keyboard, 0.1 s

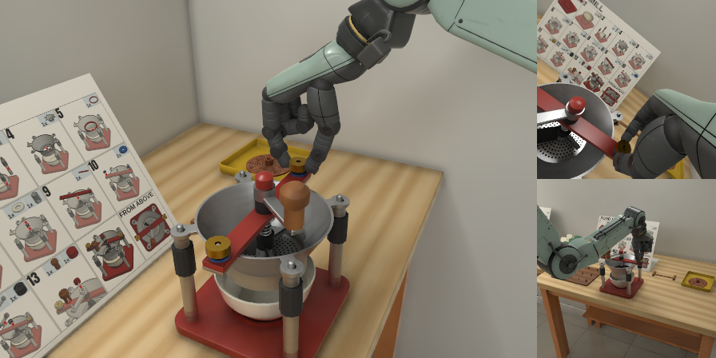R 35 294 566, 0 100 -1, -89 0 47, 9, tips 20 37 148, 21 75 150, 8 54 76, -13 51 68. Base. Camera 482, -1 50 87, 100 2 0

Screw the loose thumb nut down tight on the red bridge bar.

> e7 x9
